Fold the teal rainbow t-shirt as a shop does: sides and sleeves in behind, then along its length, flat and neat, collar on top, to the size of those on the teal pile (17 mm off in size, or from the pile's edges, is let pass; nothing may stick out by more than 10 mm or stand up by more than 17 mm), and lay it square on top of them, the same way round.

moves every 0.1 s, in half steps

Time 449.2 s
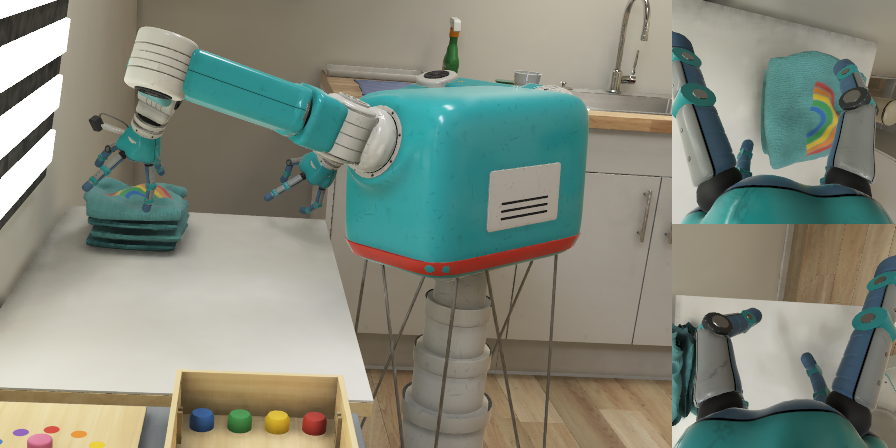C516 R489630766448575541559567454066t500460623i596500608m500539623r403500608e565572796 L410613701464590525425456549125t500570624i596500609m500431624r404500608e439545619

L491480516495476488500t500488503i498500502m500517504r502500502
L490482520493474487500t500496499i500500499m500503499r501500500
L489484522493472487500
L487486521494470486500t500502498i501500499m500496497r499500499
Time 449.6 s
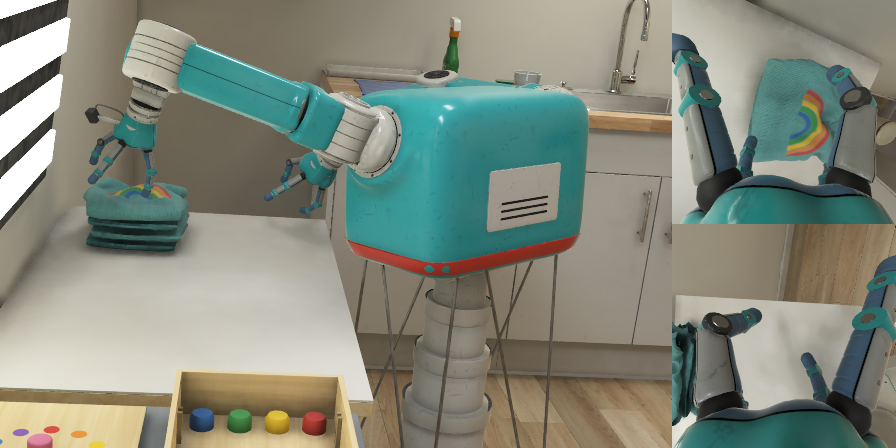C516 R489630766448574541559567454066t500460623i596500608m500539623r403500608e565572796 L408610705469594514413466535110t500563625i595500610m500439625r405500610e437543629

L485490521492468485500t500498500m500503500r498500498
L483494520494468486500t500499500m500499499r497500497
L483498520498470485500t500495501m500505501
L482500517501472484500t500485501i500500499m500520501r499500499
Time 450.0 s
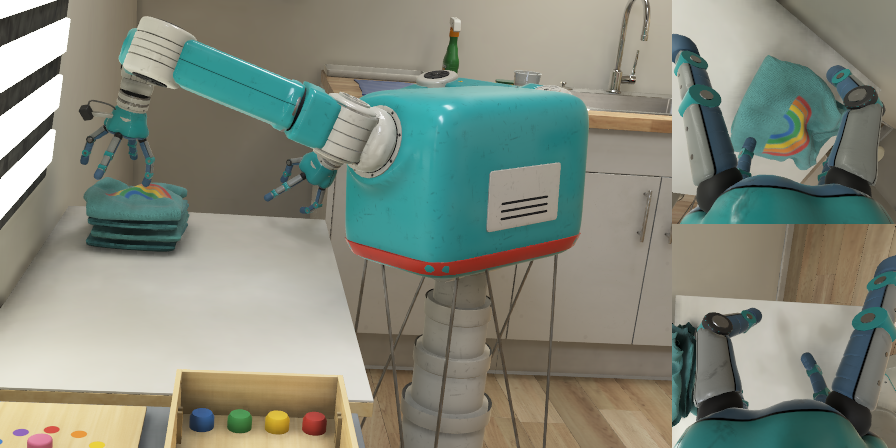C516 R489630767448575541559567454066t500460623i596500608m500539623r403500608e565572796 L404609709478597504404478515112t500563623i594500610m500438624r407500611e435543639

L482502517500472485500t500496499i502500498m500503499r497500497
L482504517500472485500t500500499m500500499
L481506515500474485500t500503499m500498499e498508539
L481508513502476488500t500499499
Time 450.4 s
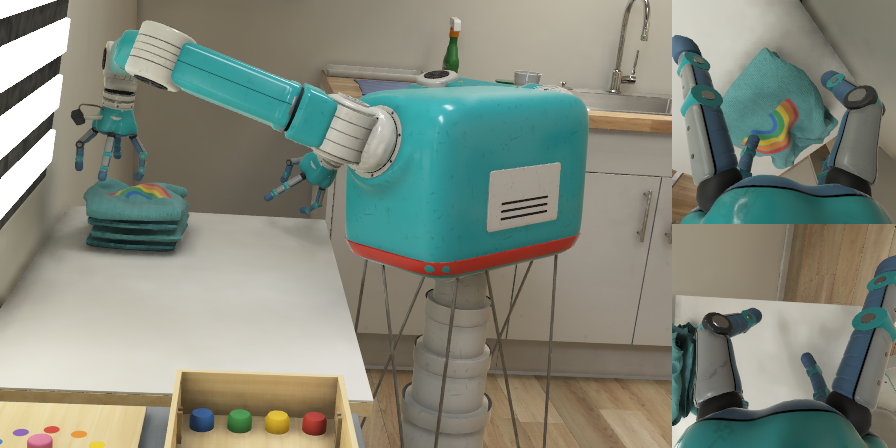C516 R489630766448575541559567454066t500460623i596500608m500539623r403500608e565572796 L400610714491600500401491491098t500557623i593500611m500445624r407500612e434546648

L483508514501480490500t500495500m500503500
L486508510501482490500t500493500i502500498m500508500r497500497
L487508508500484492500t500499500i503500498m500499499r496500497
L492504506499490496500t500496500i502500498m500507500r497500497
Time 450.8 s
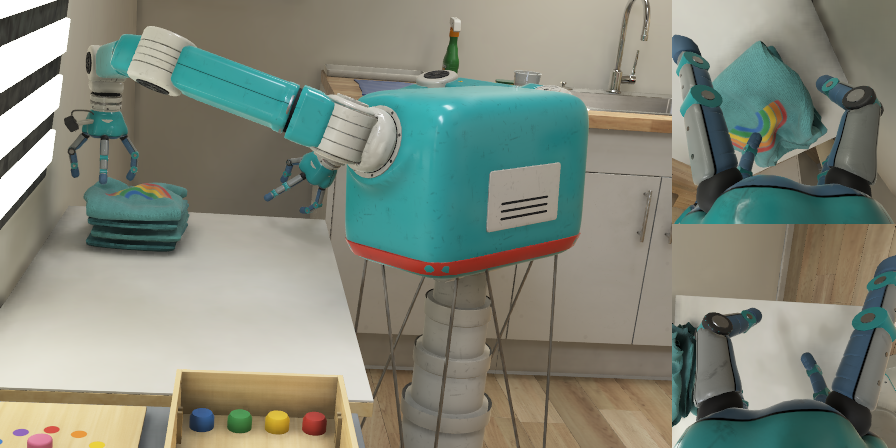C516 R489630766448575541559567454066t500460623i596500608m500539623r403500608e565572796 L396613717499600500403499477088t500551623i594500611m500450623r407500612e434549655

Lt500501500i503500497m500498500r496500496
Lr498500498
Lt500501500i501500499
hold
